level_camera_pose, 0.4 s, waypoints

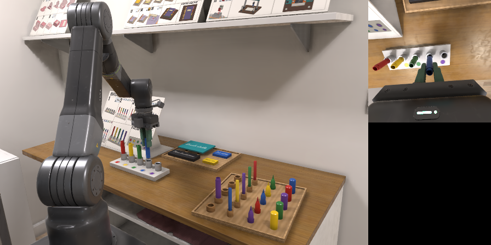R -168 402 1148, 0 100 0, 78 0 -63, 17. Base. Camera 529, -1 27 96, 100 4 0
R458600537500600500578500437017 B500500500

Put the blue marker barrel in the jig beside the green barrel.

R458601537500600500578500437011
